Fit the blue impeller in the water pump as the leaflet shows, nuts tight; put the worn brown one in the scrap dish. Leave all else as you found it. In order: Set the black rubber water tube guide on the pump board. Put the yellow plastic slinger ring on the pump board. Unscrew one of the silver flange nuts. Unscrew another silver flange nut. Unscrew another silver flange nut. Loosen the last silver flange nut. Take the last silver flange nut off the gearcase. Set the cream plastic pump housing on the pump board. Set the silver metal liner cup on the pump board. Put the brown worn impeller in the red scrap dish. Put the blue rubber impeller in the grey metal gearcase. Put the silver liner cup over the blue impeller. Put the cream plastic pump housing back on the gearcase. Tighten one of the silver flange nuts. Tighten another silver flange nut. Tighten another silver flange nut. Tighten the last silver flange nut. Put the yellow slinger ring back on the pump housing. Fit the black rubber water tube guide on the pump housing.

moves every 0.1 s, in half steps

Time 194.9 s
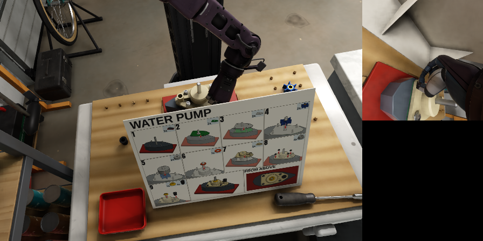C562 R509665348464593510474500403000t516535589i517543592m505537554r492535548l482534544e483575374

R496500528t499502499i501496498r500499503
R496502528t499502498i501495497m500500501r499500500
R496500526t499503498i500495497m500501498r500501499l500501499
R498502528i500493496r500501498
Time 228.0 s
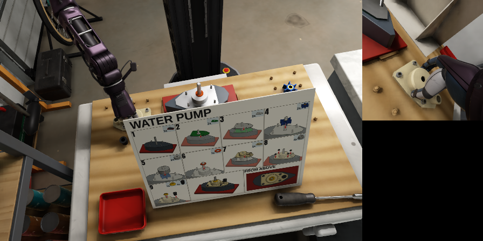C562 R442676345500600500541500409054t512506605i520572605m505573606r492536547l481535543e400602416

Rt500497500i500504500m500504500
Rt500490499i500510500m500510500r500500501l500500501
Rt500492499i500508500r500498503l500500502
Rt500496500i500503500m501502500r500499503l501499504
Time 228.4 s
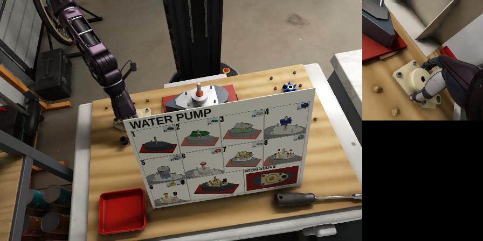C562 R442676345500600500541500409070t512498604i520580605m505581606r492536549l481535544e400602416

Rt500501501r500498505l501499503
R502492500t500503501l501499504
R502480500r500499504l501499502
R502468502r500500502l501499502
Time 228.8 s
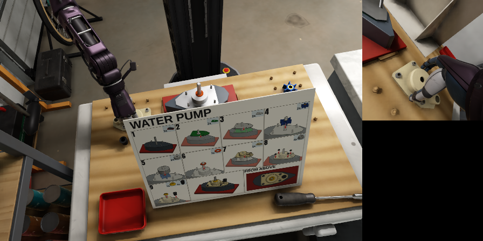C562 R442675344500600500540500409067t512499605i520579605m506579606r492534554l482533548e400602417

R502460502r500500502l500500501
R506456504l500500501
R516458503
R537460507
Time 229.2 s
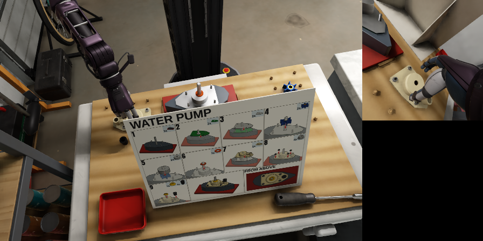C562 R443667345500600500540500409067t512499605i520579605m506579606r492534556l482533550e399602420

R563462511
R585462516
R596460519
R598460519
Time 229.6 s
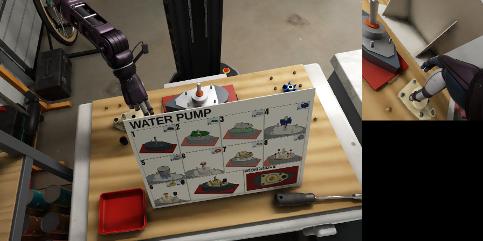C562 R456660347500600500540500408067t512499605i520579605m506579606r492534556l482533550e400600415

R598458519
R598460519
R598460521
R598460521
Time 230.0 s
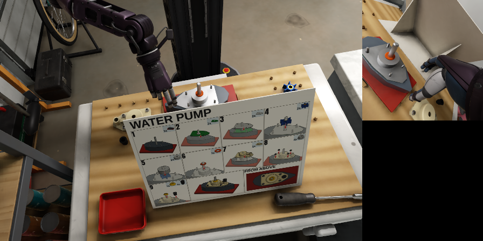C562 R475652351500600500540500408067t512499605i520579605m506579606r492534556l482533550e407596404

R598460521
R594462519
R584466518e558468444
R561474514
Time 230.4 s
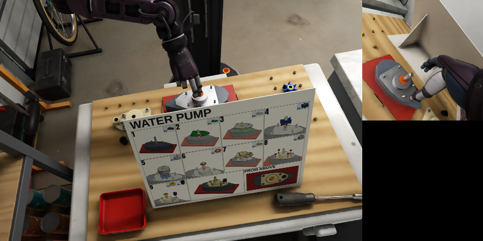C562 R493645354500600500540500408067t512499605i520579605m506579606r492534556l482533550e418591391

R533486508
hold
hold
hold
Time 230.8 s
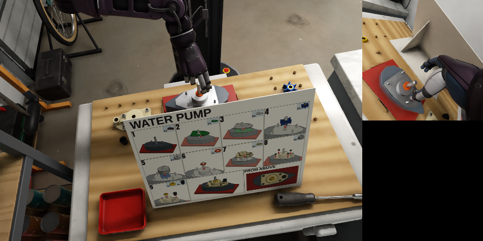C562 R497643355500600500540500409067t512499605i520579605m506579606r492534556l482533550e421589389

hold
hold
R502532502500498500500t501502500i499498500m500499499
R502564502t501515500i499492500m500492499r500500498l500500499
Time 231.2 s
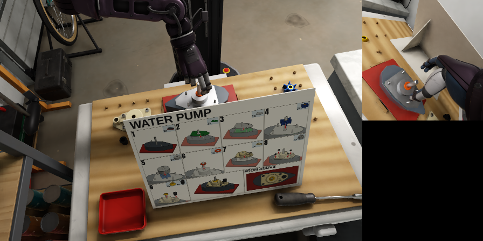C562 R497646355500600500541500409065t512501605i520578605m506578605r492534556l482533550e421590388

R500584502t500505500i499497500m500497499r500500499l501500500
R502578500t501519499i500490500m500490499r500500498l500500499
R502564502t500493500i500503500m500503501r500500501l500500501
R502546502m500504501
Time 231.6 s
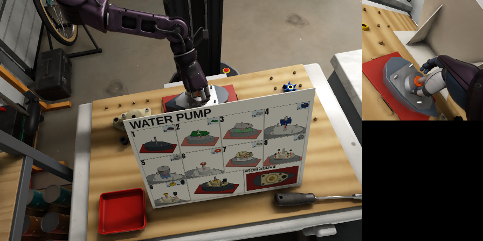C562 R497659355500600500541500409048t512512605i520573606m506573605r492534555l482533549e423596386

R500526504t500487500
Rt501488499
R496526502t502486499
Rt503484499
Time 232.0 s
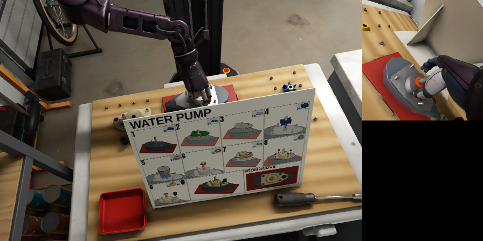C562 R497660355500600500542500409054t511510604i520577605m506577606r492534555l482533550e423596386

Rt503483499
Rt504482499
Rt504481499
R494514506t504476498i500504500m500504500
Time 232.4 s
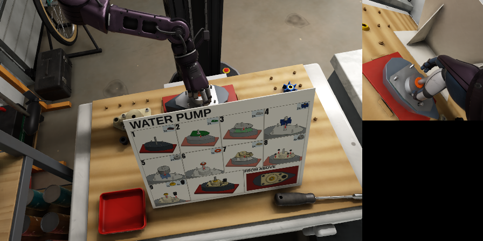C562 R497661355499600502541502409065t513499604i520577605m506577606r492534555l482533550e423596386

R495498508t505476497
R500470502t500499500e492482507
R502474502t498509502
R502488502t497512503i500501500
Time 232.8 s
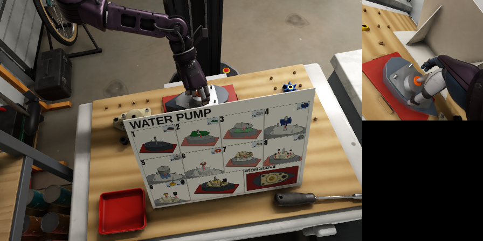C562 R497658355500600500541500409076t514492604i520580606m506581606r492534555l482533550e422595387

R502498502500500500500
R500504502
R502512502
R502520502
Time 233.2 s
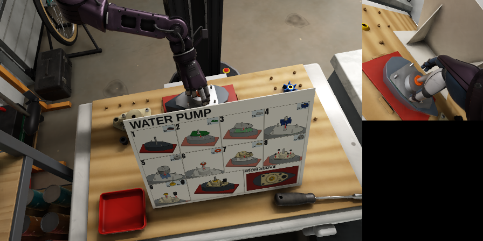C562 R497660355500600500541500409071t513497605i520581606m506581606r492534555l482533550e422595387

R502522500
R502518500
R502510500
hold
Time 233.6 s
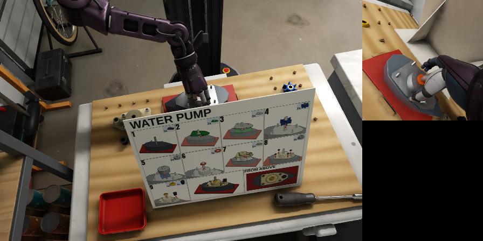C562 R497663355500600500541500409071t513497605i520581606m506581606r492534555l482533550e423597386

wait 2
Rt500511500i500489500m500489500
hold
Ri500490500m500489500
Rt500508500
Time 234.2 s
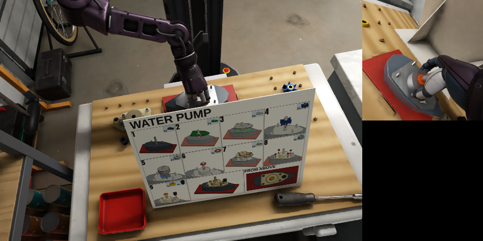C562 R497663355500600500541500409051t513507605i520571606m506571606r492534555l482533550e423597386

Rt500496500i500496500m500495500
Ri500496500
Rt500504500i500499500m500497499l500500499
Rt500512499i500497499m500496498r500500498l500500498
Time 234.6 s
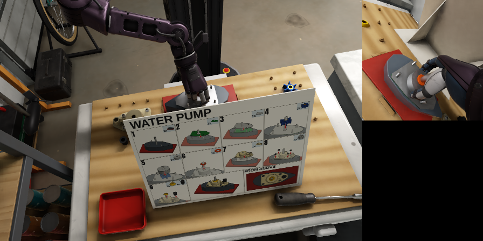C562 R497663355500600500541500409050t513504605i520567606m506567606r492534555l482533550e423597386

Rt501518498i500495499m499494498l501500498
Rt501514498m499493498r500500497l501500498
R502486502t500515498i499492499m500490498l501501498
R502466502r500500498
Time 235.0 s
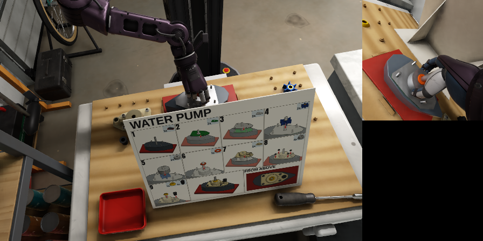C562 R497662355500600500541500409046t513509604i520567605m505567605r492534553l483533548e423597386

R502438502m500490498r500500498l500500498
R500416500r500500498l500500498
R502406502
R502410502r500500498l500500498
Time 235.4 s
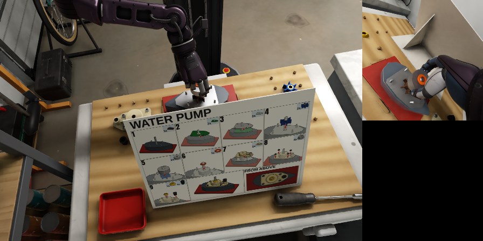C562 R497648355500600500541500409045t513508604i519566605m505566605r492534551l482534545e421592388

R508430505e502470504
R519460509e512474495
R541494517i500494500r500501498l500501499
R568526525
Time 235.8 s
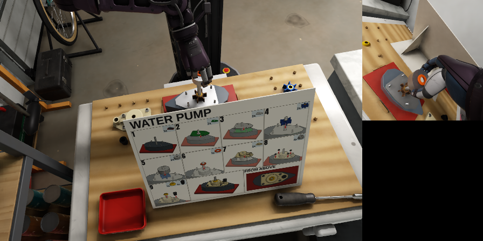C562 R500639356500600500541500409045t513508604i519566605m505566605r492534549l482534544e423587387

R587548532
R593560535
R593562537r499501499l500501499e608510448
R591562537e615508455
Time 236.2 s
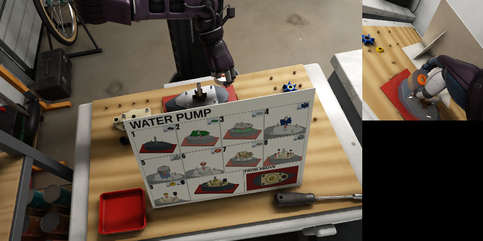C562 R517650362500600500541501409045t513508604i520566606m505566605r492535548l482535543e441589376

R589560538e622502465
R589564538e622512473
R583566534e609528482
R572572531e596550491
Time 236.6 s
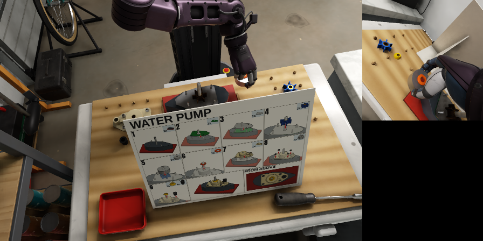C562 R534662369500600500541500409045t513508604i520566606m505566605r491535547l482535542e465591370

R554572522e570556495
R527564512
R508548505
R500532504
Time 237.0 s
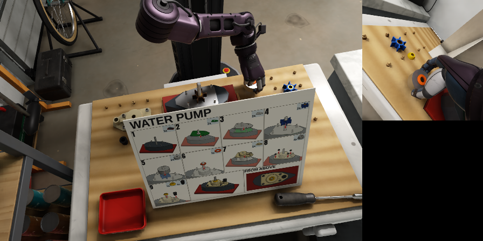C562 R541675372500600500541500409045t513508604i520566606m505566605r491535547l482535542e474601370

R500518502
R500508502
hold
hold
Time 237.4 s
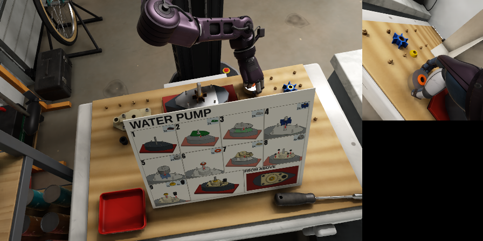C562 R541677372500600500541500409045t513508604i520566606m505566605r491535547l482535542e475603370

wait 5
Rt500508500i499497500m500495500
Rt501500500i500499500m500499500
Rt500498500i500502500m500502500
Rt500496500i500504500m500504500
R500500504t500494500i500510500m500509500r500500501l500500501
Ri500508500r500499505l501497503
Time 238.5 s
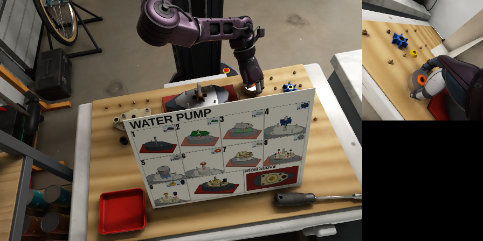C562 R540677372500600500541500409054t513504604i520571606m505571605r491535547l482535543e474603370

Rt500499500m500505500r500499504l500499504
Rl501498505
R502494502r500500502
R502484502l501499503
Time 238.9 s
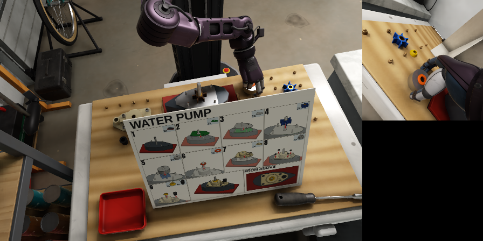C562 R540677372500600500541500409061t513502604i520576606m505576605r491534551l482533548e474603370

R502472502r500500502
R500464502r500500502e498474496
R496462500500502500500l500500501e496462498
R488458497r500500502e492448501
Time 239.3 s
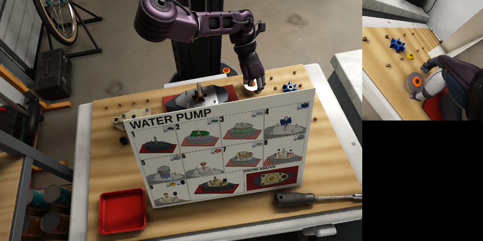C562 R540671372500600500541500409060t513503604i520576606m505576605r491534554l482533549e474598369

R467456488500506500500e472446502
R440452478500510500500e444448506
R420450470500514502500
R411446466500516502500
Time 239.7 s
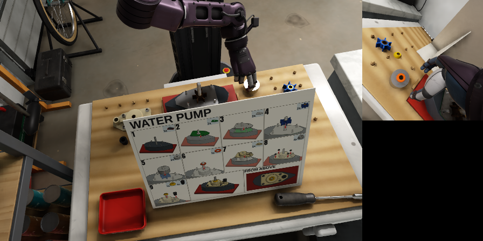C562 R530662368500600500535500406060t513503604i520576606m505576605r491534555l482533550e464588370

R411446466500516500500
R411446466500516500500e398468532
R411448466500516502500e400470537
R411448466500516502500e403476543
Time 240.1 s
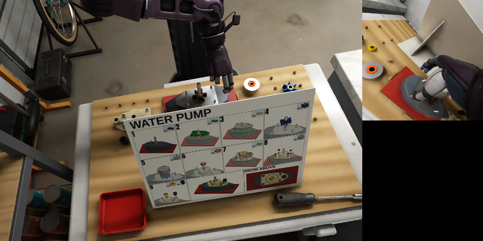C562 R512652361501600500525500403060t513503604i520576606m505576605r491534555l482533550e444582376

R415450468500516502500e409484547
R422454470500514500500e419492548
R444466480500510500500
R473480490
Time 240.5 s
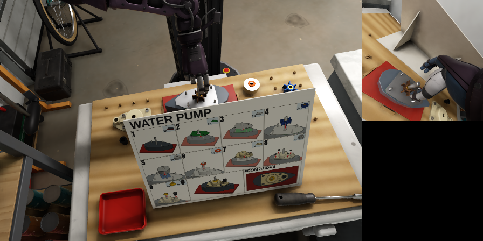C562 R497643355501600500516500401060t513503604i520576606m505576605r491534555l482533550e428580385

hold
hold
R502500500
R500504500t500505500i500496500m500495500
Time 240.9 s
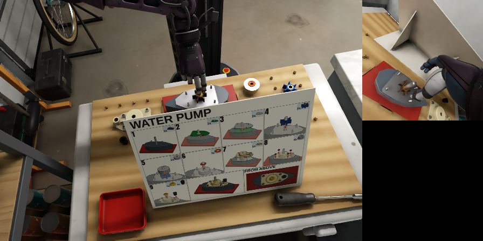C562 R497643355501600500516500401060t513503604i520576606m505576605r491534555l482533550e427580385

R500526500498500502500
R502550500t500505500m500495500
R504564500t500505500i500496500m500495500
R504566500i500496500m500497500
